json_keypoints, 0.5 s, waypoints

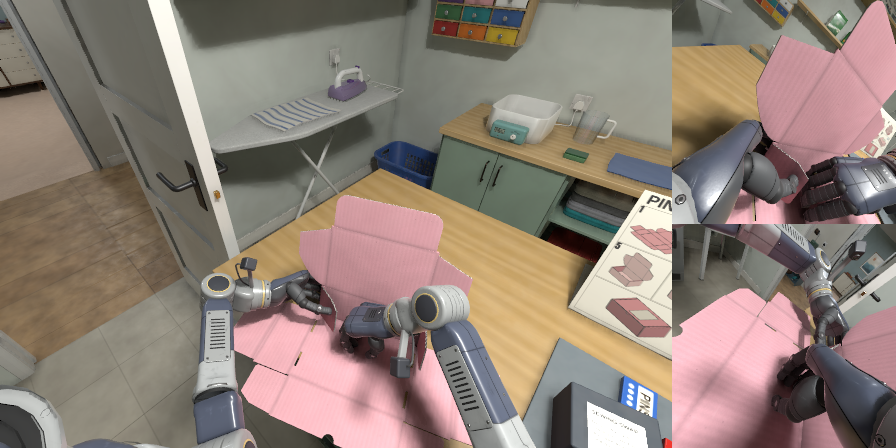R 446 51 868, 0 1 -100, 21 98 1, 21, tips 15 29 125, 21 67 126, 4 64 126, -13 63 122, -28 64 109. L 517 135 910, -16 -94 -29, -99 13 11, 37, tips 15 -23 124, 21 -74 126, 4 -76 125, -13 -73 122, -27 -75 109. Base. Head 14 40. Camera 114 22 1489, 74 18 -65, 24 -97 0
{"right": {"points": [445.5, 50.2, 988.1, 441.7, 31.1, 867.9, 450.3, 71.6, 868.3], "thumb": [14.7, 29.3, 124.6], "index": [21.2, 67.0, 126.1], "middle": [3.9, 64.5, 125.5], "ring": [-12.8, 63.0, 121.7], "little": [-27.5, 64.3, 109.3]}, "left": {"points": [536.0, 247.6, 945.4, 488.8, 138.3, 913.1, 545.0, 130.7, 906.9], "thumb": [15.1, -23.2, 123.9], "index": [20.8, -74.3, 125.5], "middle": [4.1, -76.1, 125.1], "ring": [-12.6, -73.2, 121.6], "little": [-27.4, -75.1, 109.5]}, "base": [0.0, 0.0, 0.000], "head": [0.244, 0.702]}

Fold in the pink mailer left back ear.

{"right": {"points": [444.7, 48.2, 979.8, 440.0, 26.9, 859.7, 449.2, 70.7, 859.9], "thumb": [13.9, 22.2, 126.6], "index": [21.3, 62.7, 125.2], "middle": [3.6, 62.2, 125.0], "ring": [-12.9, 62.9, 121.7], "little": [-27.6, 64.2, 109.3]}, "left": {"points": [538.2, 242.0, 943.9, 497.3, 131.9, 911.0, 541.3, 126.0, 906.1], "thumb": [15.2, -30.0, 122.3], "index": [20.7, -67.5, 124.0], "middle": [4.1, -70.5, 124.9], "ring": [-12.6, -66.9, 121.7], "little": [-27.4, -69.4, 109.5]}, "base": [0.1, -0.1, 0.000]}
